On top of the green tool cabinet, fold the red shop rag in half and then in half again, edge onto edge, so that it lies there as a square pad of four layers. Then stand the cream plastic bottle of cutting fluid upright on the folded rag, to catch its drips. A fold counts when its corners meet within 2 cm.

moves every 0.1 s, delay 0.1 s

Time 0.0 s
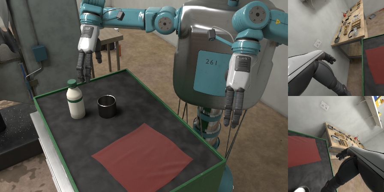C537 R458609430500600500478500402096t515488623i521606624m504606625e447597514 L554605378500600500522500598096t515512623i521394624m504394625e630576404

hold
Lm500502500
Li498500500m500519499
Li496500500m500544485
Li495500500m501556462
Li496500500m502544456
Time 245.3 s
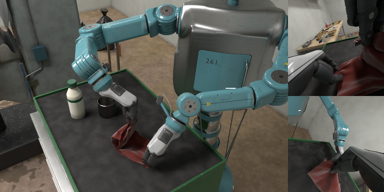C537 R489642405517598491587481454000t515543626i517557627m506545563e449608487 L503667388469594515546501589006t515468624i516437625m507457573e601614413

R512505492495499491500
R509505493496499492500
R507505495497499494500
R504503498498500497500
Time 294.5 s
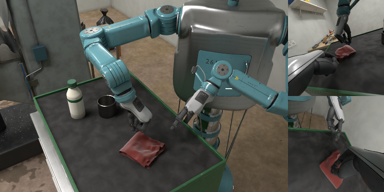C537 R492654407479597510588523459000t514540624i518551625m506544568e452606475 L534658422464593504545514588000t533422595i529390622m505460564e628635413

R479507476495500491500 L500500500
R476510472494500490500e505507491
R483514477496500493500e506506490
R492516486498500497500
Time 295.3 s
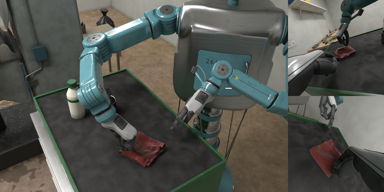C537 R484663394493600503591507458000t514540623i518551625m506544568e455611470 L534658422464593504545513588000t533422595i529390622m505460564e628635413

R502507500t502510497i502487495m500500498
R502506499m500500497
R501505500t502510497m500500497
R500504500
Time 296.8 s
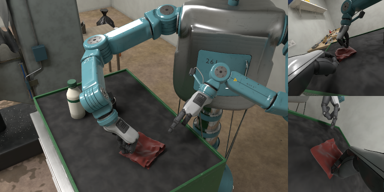C537 R485666394493600503590507458000t512540624i517548624m506545563e456612470 L531659419464593504545514588000t533422595i529390622m505460564e627635413

L485511484
L490512490
L495511496
L498509499
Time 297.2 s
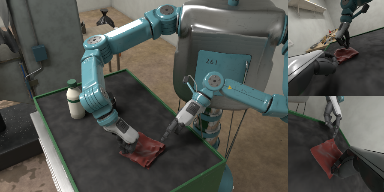C537 R485666394493600503591507458000t512540624i517548624m506545562e456612470 L525664413464593504545514588000t533422595i529390622m505460564e624636414

L500509501
L501510502e501502500
L501509502
L500508501
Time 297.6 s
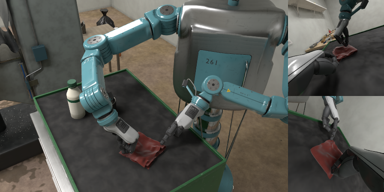C537 R485666394493600503591507458000t512540624i517548624m506545562e456613470 L525668414463593504545514588000t533422595i529390622m505460564e625637415

L500507501
L500506501
L500504500
L500503500
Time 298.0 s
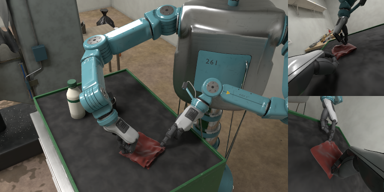C537 R485666394493600503591507458000t512540624i517548624m506545562e456613470 L525671414463593504545514588000t533422595i529390622m505460564e625638415

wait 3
Li499501500
hold
hold
R500500500
R500497500
R499492500
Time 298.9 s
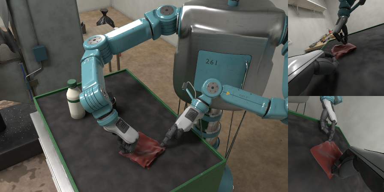C537 R485666394493600503591507458000t512540624i517548624m506545562e456613470 L525671414463593504545514588000t533422595i529390621m505460564e625639416

R501487499
R507485494
R515488488
R519493483
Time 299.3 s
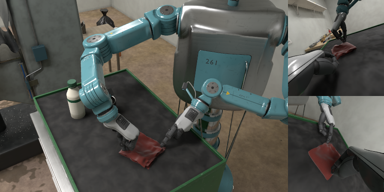C537 R486662393493600503591507458000t512540624i517548624m506545562e456611469 L525671414463593504545514588000t533422595i529390621m505460564e625639415

R520499483e511498482
R516506487i501492497
R509509492
R505511496t504508498i501494498m500501499 L500501500
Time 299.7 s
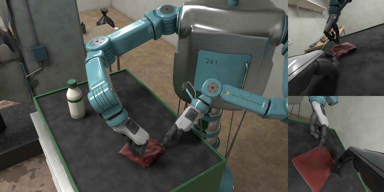C537 R494661387493600503591507458000t512540624i517549625m506545562e460611462 L525671414463593504545514588000t533422595i529390621m505460564e625638416

R503508498t503505499m500500501
R503507499t504509497i502489496m500499502
R503507500t504511496i502488495m500499502
R503507500i502488495
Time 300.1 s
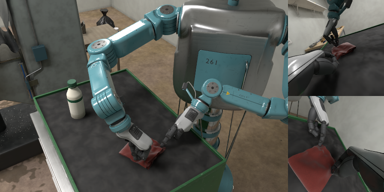C537 R496664386493600503591507458000t512540624i517548625m506545563e462612460 L525671414463593504545514588000t533422595i529390621m505460564e625639416

R503505500m500501499
R502503500
R501503500
hold
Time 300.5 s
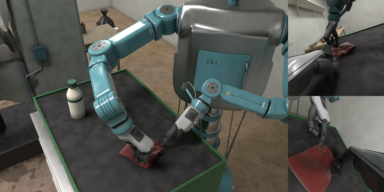C537 R497667386493600503591507458000t511540624i517547624m506545563e462614460 L525671414463593504545514588000t533422595i529390621m505460564e625639416

R500503500
hold
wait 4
R500493500 L504492500i500501501
R499483500 L510482499500500499500
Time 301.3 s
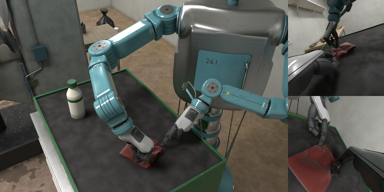C537 R497667386493600503591507458000t511539624i517547624m506545563e462614460 L526671414463593504545514588000t533422595i529390621m505460564e625639416

R499470501499501499500 L519474497
R497464504500502499500 L527471495i500499500
R491463510500505500500 L531471493501499499500i500499499e523485488
R485468516500509500500e484483520 L532473491502498497500e523483488
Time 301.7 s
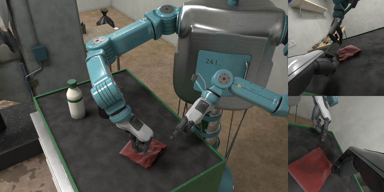C537 R496654387494600503590506456000t511539624i517547624m506545563e460610461 L535660413464593504545514588000t533422595i529390622m505460564e631635412

R481471520500511500500t505510497i501495498 L533477489503497495500e522482489
R480472521501511500500m500499501 L533480487504497493500
R483475518501510500500t504511497i501493497 L531483486505497493500
R486480515500509499500t503504499i500499499m500499500 L526485488504497494500
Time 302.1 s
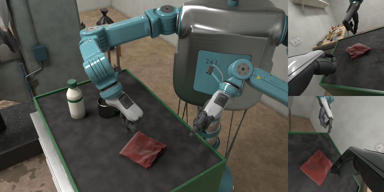C537 R488641395494600504582507443000t512540624i517549625m506545563e453603471 L549650408470595507542507591000t533422595i529390621m505460564e641628408

R488484512500507499500m500500501 L520489491503497495500
R491488510500505500500t503503499m500500503 L515492493502498496500
R495493505501503500500 L508495496
Ri501498500m500500503
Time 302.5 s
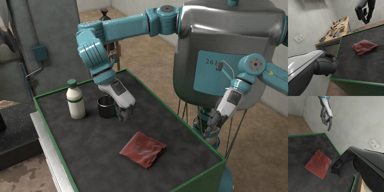C537 R484635400495600504576506435000t512540624i517550625m506544565e450600479 L557646405476597510539500592000t533422595i529390621m505460564e646624406

R500500500500500500500
hold
hold
Rm500499501
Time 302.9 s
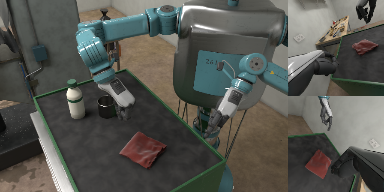C537 R484635400495600504575506435000t512540624i518550625m506544567e450600479 L557646405476597510539500592000t533422595i529390621m505460564e646623406

Ri500498499
hold
Rt502502499
Rt502497501i499507502m500500504
Rt501483503i500523504m499502523
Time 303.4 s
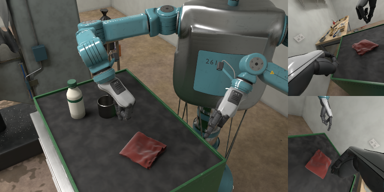C537 R484635400495600504575506435000t513540624i518551625m506543568e450600479 L557646405476597510539500592000t533422595i529390621m505460564e646623406

Rt501463503i501544502m498520547
Rt501458500i504543498m498554551
Rt501463497i504535495m499555535
Rt501477495m500540512
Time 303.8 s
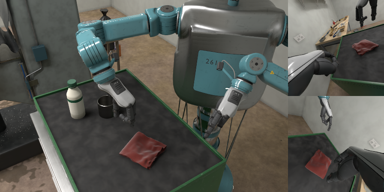C537 R484635400495600504575506435049t514510627i518588628m504560613e450600479 L557646405476597510539500592000t533422595i529390621m505460564e646623406

Rm500517500
Rm500511499
hold
R499500500t500506502i500498501m500497500
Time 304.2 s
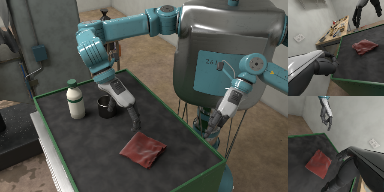C537 R484635400495600504575506435096t515488623i521606624m504602625e450600479 L557646405476597510539500592000t533422595i529390621m505460564e646623406

R496498503500504500500t500511502i500493501
R491496508500508500500i500488501m500494500
R485493513499512500500m500495500
R480491517499516500500t501500500i500499499m500499500
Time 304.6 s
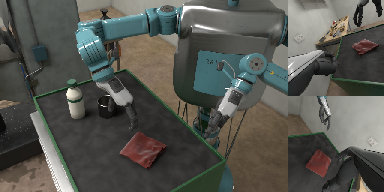C537 R482634402495600505572507431088t515497625i521599626m504599625e449600482 L557646405476597510539500592000t533422595i529390621m505460564e646623406

R479490519499518499500t501507500i500502500m500495500
R478490519499519499500t500501500i500499500m500497500
R478490519499519500500t500506501i500493501
R478490519499519500500t500498499i500501499
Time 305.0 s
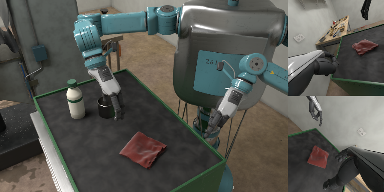C537 R473630409497600504552505415079t515501625i521596626m504595625e447597494 L557646405476597510539500592000t533422595i529390621m505460564e646623406

R479490519499518500500i500501499
R478490519499518500500t500497499i500502499
R478490519499519499500
R478490519499519499500
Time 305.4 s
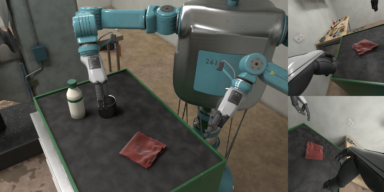C537 R464626417498600503526503404080t515500624i521595625m504595625e446595507 L557646405476597510539500592000t533422595i529390621m505460564e646623406

R479490519499518500500
R479491519499518500500
R478493519499519500500
R478494520499519500500
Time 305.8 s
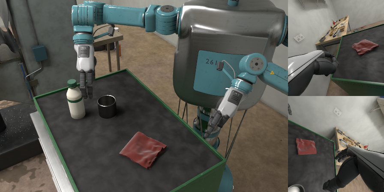C537 R454621425500600501499501400080t515499624i521594625m504595625e447593518 L557646405476597510539500592000t533422595i529390621m505460564e646623406

R478497520500518500500
R479500519500518500500e505500517
R479502519500518500500
R478504519500519500500
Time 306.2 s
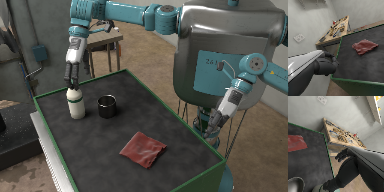C537 R445620434500600500471500404080t515499624i521594625m504595625e450592527 L557646405476597510539500592000t533422595i529390621m505460564e646623406

R480505517500517500500
R484504514500514501500
R487503511500511501500
R490503509500509500500
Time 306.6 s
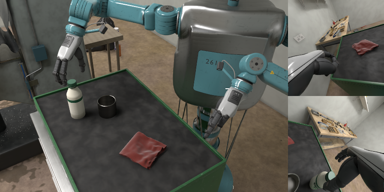C537 R437622441500600500449500414080t515499624i521594625m504595625e452591533 L557646405476597510539500592000t533422595i529390621m505460564e646623406

R494502506
R498501502501502500500
R499500500
hold
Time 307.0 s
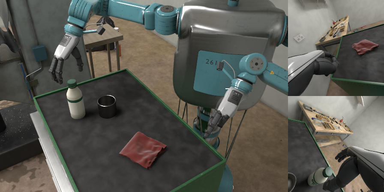C537 R434623444500600500442500419080t515499624i521594625m504595625e453591534 L557646405476597510539500592000t533422595i529390621m505460564e646623406

hold
R501508500499499500500
R501518500
R500528500
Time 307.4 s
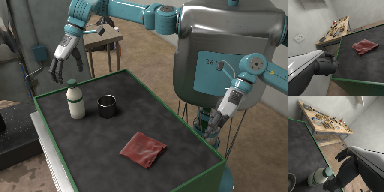C537 R434624443500600500442500419080t515499624i521594625m504595625e453591535 L557646405476597510539500592000t533422595i529390621m505460564e646623406

R500533500
R500532500e501503503
R500528501
R500522500
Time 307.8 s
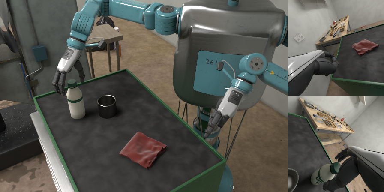C537 R434636443500600500442500419080t515499624i521594625m504595625e454591536 L557646405476597510539500592000t533422595i529390621m505460564e646623406

R500516500
R500509500
hold
hold
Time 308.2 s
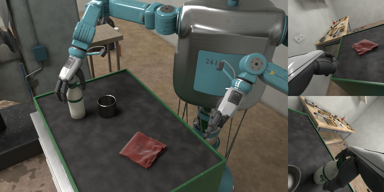C537 R434644443500600500442500418080t515499624i521594625m504595625e454591537 L557646405476597510539500592000t533422595i529390621m505460564e646623406

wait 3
Rt500506500i500494500m500495500
hold
Rt500506500i500494500m500495500
Rt500506500i500494500m500495500
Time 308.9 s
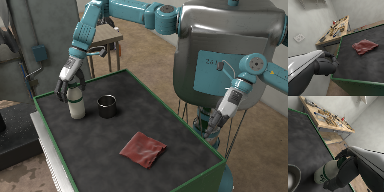C537 R434644443500600499442500419073t515503624i521590625m504591625e454591537 L557646405476597510539500592000t533422595i529390621m505460564e646623406

Rt500506500i500494500m500495500
Rt500506500i500494500m500495500
Rt500505500i500494500m500495500
Rt500505500i500494500m500495500
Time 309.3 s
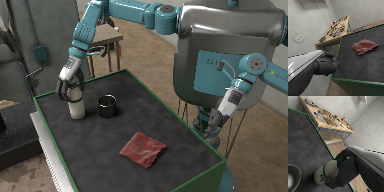C537 R434644443500600499442500419060t515509624i521583625m504585625e454591537 L557646405476597510539500592000t533422595i529390621m505460564e646623406

Rt500504500i500495500m500495500
Rt500499500i500495500m500495500
Ri500501500m500495500
Ri500501500m500495500
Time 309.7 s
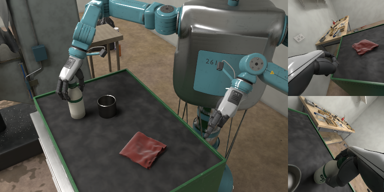C537 R434644443500600499442500419052t515512624i521579625m504580625e454591537 L557646405476597510539500592000t533422595i529390621m505460564e646623406

Rm500495500
Rt500504500i500498500m500499500
Rt500513499i500492499m500498499
Rt501520498i500488499m500496499
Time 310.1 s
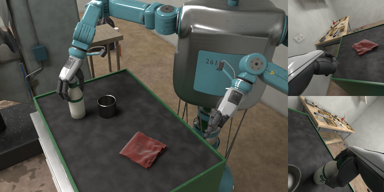C537 R434644443500600499442500419053t515510624i521579625m504576625e454591537 L557646405476597510539500592000t533422595i529390621m505460564e646623406

Rt501521497i500488498m500494498
Rt501521497i499487498m500492498
Ri499486498m500491498
hold
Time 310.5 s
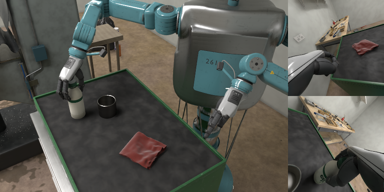C537 R434644444500600500442500419048t515514624i522577625m504577625e454591537 L557646405476597510539500592000t533422595i529390621m505460564e646623406

hold
R502488499
R503476498
R504463497
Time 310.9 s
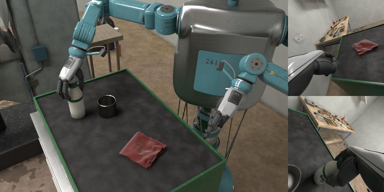C537 R434642443500600500442500419047t515513624i521575625m504576625e454591537 L557646405476597510539500592000t533422595i529390621m505460564e646623406

R506455495
R515457489501499500500
R525466482501497500500
R533481476500495500500
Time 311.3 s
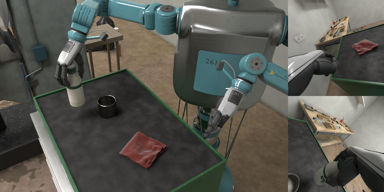C537 R438625441500600500442500418047t515513624i521575625m504576625e452591533 L557646405476597510539500592000t533422595i529390621m505460564e646623406

R538493473500493500500
R541500472500493500500
R541502471500493500500
R541502471500493500500
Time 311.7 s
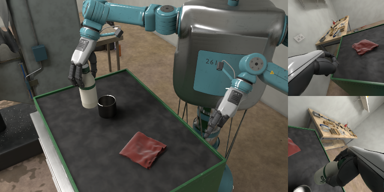C537 R453621430500600500450500414047t515513624i521575625m504576625e448592520 L557646405476597510539500592000t533422595i529390621m505460564e646623406

R541502471500494500500
R541501471500494500500e498504455
R541501471500493500500e502501454
R541501471500493500500
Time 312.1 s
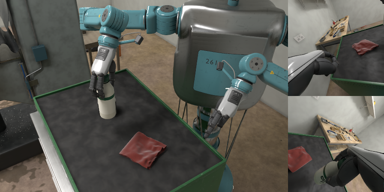C537 R471622418500600500458500409047t515513624i521575625m504576625e446595501 L557646405476597510539500592000t533422595i529390621m505460564e646623406

R541503471500493499500
R540507472499494499500
R537513474499495500500
R529520479
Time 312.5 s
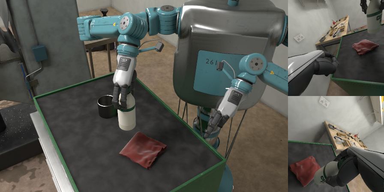C537 R488623405500600500467500405047t515513624i521575625m504576625e449597481 L557646405476597510539500592000t533422595i529390621m505460564e646623406

R521524485500498500500
R514522490 L500500500
R509517493
R505509496
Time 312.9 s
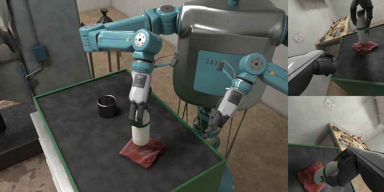C537 R498633398500600500471500404047t515513624i521575625m504576625e453601471 L557646405476597510539500592000t533422595i529390621m505460564e646623406

R502503499
hold
hold
hold
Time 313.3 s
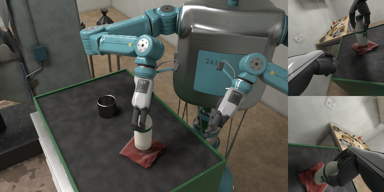C537 R499635397500600500471500404047t515513624i521575625m504576625e454602470 L557646405476597510539500592000t533422595i529390621m505460564e646623406

R500504500
R499510501500501500500
R499513501
R500512501
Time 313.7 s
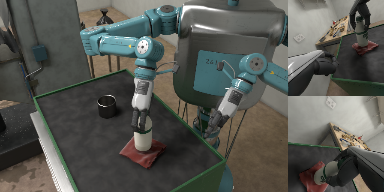C537 R499637397500600500470500405047t515513624i521575625m504576625e454603470 L557646405476597510539500592000t533422595i529390621m505460564e646623406

R500510500
R500507500
R500505500
R500503500
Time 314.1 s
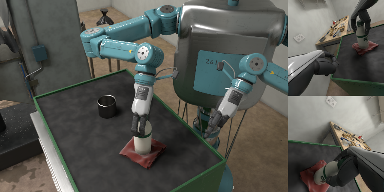C537 R499642397500600500470500405047t515513624i521575625m504576625e454605471 L557646405476597510539500592000t533422595i529390621m505460564e646623406

hold
hold
hold
hold
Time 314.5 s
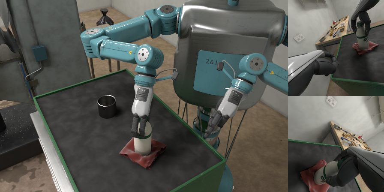C537 R499643397500600500470500405047t515513624i521575625m504576625e454606471 L557646405476597510539500592000t533422595i529390621m505460564e646623406

hold
R500501500
R500502500
hold
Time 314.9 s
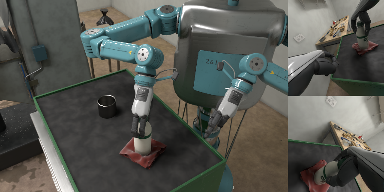C537 R499643397500600500470500405047t515513624i521575625m504576625e454606471 L557646405476597510539500592000t533422595i529390621m505460564e646623406

hold
hold
hold
hold
